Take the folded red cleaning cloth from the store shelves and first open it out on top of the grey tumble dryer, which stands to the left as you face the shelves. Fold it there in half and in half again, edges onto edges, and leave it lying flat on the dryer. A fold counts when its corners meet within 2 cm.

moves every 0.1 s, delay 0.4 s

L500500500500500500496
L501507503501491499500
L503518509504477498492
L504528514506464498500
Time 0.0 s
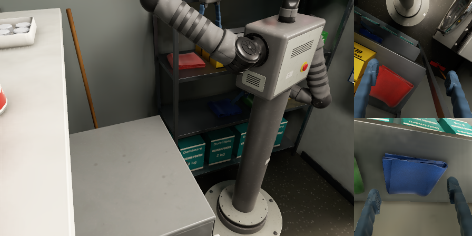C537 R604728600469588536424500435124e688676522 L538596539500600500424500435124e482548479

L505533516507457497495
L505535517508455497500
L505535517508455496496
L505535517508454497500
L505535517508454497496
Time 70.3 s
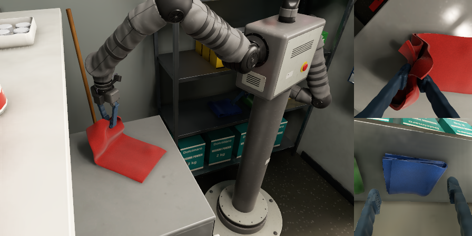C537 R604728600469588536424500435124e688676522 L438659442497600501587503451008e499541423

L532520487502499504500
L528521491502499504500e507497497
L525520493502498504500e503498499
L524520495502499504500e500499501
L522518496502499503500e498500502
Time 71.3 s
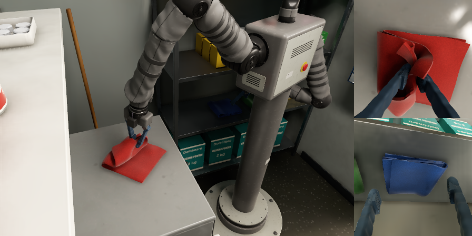C537 R604728600469588536424500435124e688676521 L463673431486599507586516452008e511536415

hold
hold
hold
hold
L503501500501499501500
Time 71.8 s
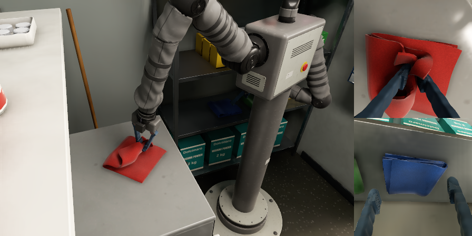C537 R604728600469588536424500435124e688676521 L468677430483598509587519454008e509536417

L507502500502497502500
L510502500502496502500
L510502500502496502500
L507501501
L504500500501498501500
L501500500
hold
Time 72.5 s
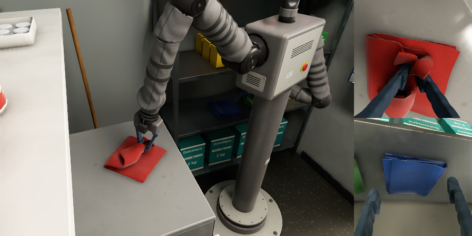C537 R604728600469588536424500435124e688676521 L470678430482598510588521457008e509535418

hold
hold
L500500500500500500516
hold
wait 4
L505500498499500498512
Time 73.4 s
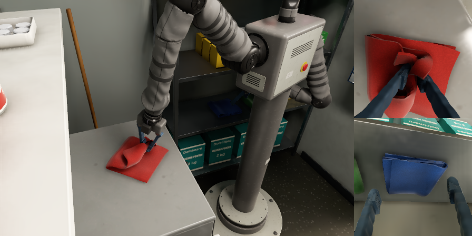C537 R604728600469588536424500435124e688676521 L471678430480597510589523459008e509535419

L515499494497499495500
L524496490496499492515
L529493487495499490500
L526483488495499490526
L519469491495499490500
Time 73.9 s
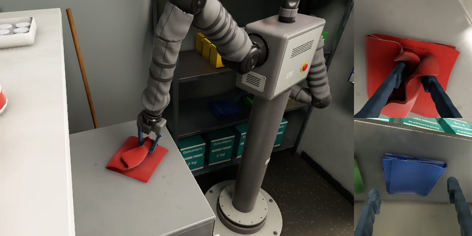C537 R604728600469588536424500435124e688676521 L472678430480598510589522459036e509535419

L509456496495499491534
L498449502497500493500
L488446507498500495532e548493475
L482443509499500496500e550508459
L482448507e542516457
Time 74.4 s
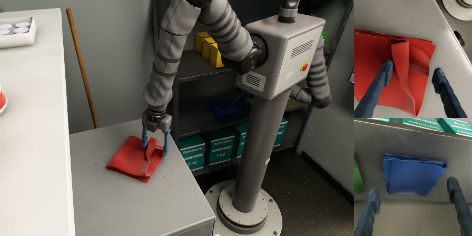C537 R604728600469588536424500435124e688676521 L481673426492600504591509460077e515530419

L487464504e525514471
hold
hold
hold
hold
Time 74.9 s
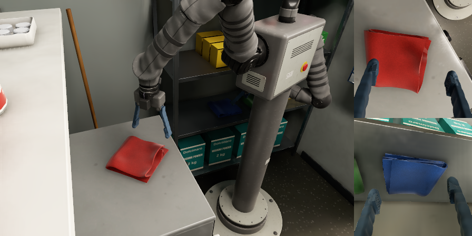C537 R604728600469588536424500435124e688676522 L478651428499600500591501460124e534527409

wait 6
L499500499
L498503497500500501500
L496506494500501503500e499499501
L494511492499501505500e498499502
L491514489499501507500e497498503
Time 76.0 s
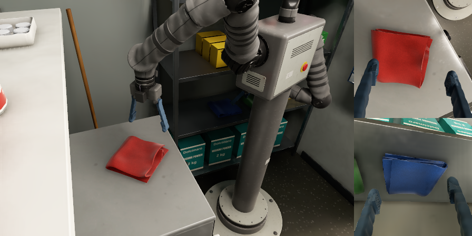C537 R604728600469588536424500435124e688676521 L476647429500600500592500460124e537529406

L489517487499502509500e496499503
L488519484500502511500e496498503
L488520484500503513500e495498504
L489520484501504514500e495498505
L491519486502504515500e494498505
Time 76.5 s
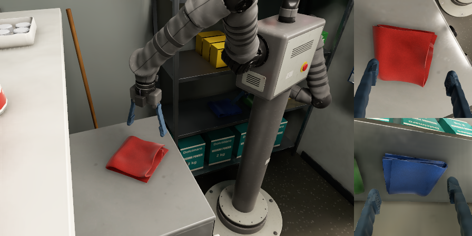C537 R604728600469588536424500435124e688676521 L474650426494600499591505459124e536529406

L494518487503505515500e494498506
L497515490504506515500e493498506
L501512493506506515500e493497506
L505508497507507515500e493497507
L508504500508507515500e492497507
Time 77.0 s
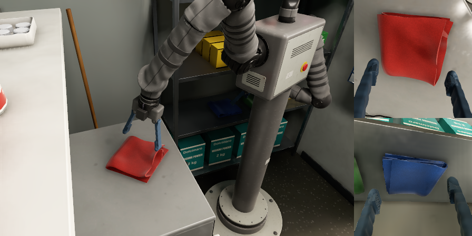C537 R604728600469588536424500435124e688676521 L469659419476597501586522455124e534529408

L512500505510507514500e493497507
L516496509511507513500e493498507
L519492512512507512500e494498506
L521489514512508511500e494499505
L522487515512507509500e495499505
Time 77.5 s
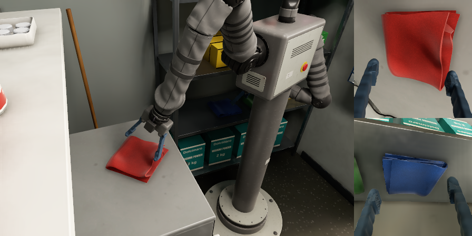C537 R604728600469588536424500435124e688676521 L470663417457589513575543450124e531528410

L523485516512507508500e495499504
L522484516511506507500e495499504
L521484514510505506500e496499504
L518486513509504505500e496500503
L515488510508504504500e497500502
